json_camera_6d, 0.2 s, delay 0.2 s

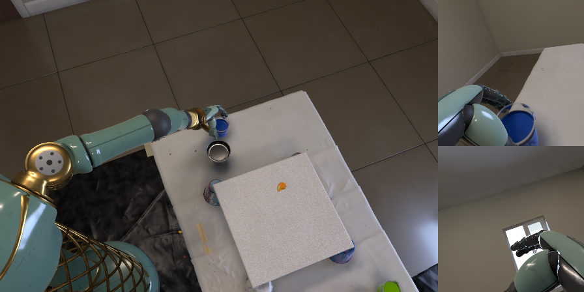R -192 355 525, 33 -76 56, 88 4 -47, 81, tips 13 -10 103, 18 89 104, 3 89 105. L 4 -65 1204, 37 51 78, -31 86 -41, 77, tips 13 5 105, 18 -84 105, 3 -84 105. Camera 1112, 1 -42 -91
{"right": {"position": [-0.192, 0.355, 0.525], "rotation": [-0.340, -0.646, -0.684, 0.880, 0.037, -0.473], "gripper": 0.081, "thumb": [0.013, -0.010, 0.103], "index": [0.018, 0.089, 0.104], "middle": [0.003, 0.089, 0.105]}, "left": {"position": [0.004, -0.065, 1.204], "rotation": [0.874, 0.090, -0.478, -0.312, 0.858, -0.408], "gripper": 0.077, "thumb": [0.013, 0.005, 0.105], "index": [0.018, -0.084, 0.105], "middle": [0.003, -0.084, 0.105]}}

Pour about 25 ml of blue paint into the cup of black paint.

{"right": {"position": [-0.191, 0.356, 0.525], "rotation": [-0.341, -0.645, -0.684, 0.880, 0.037, -0.474], "gripper": 0.081, "thumb": [0.013, -0.010, 0.103], "index": [0.018, 0.089, 0.104], "middle": [0.003, 0.089, 0.105]}, "left": {"position": [0.004, -0.065, 1.204], "rotation": [0.873, 0.091, -0.479, -0.312, 0.858, -0.407], "gripper": 0.066, "thumb": [0.013, 0.000, 0.105], "index": [0.018, -0.078, 0.105], "middle": [0.003, -0.079, 0.105]}}
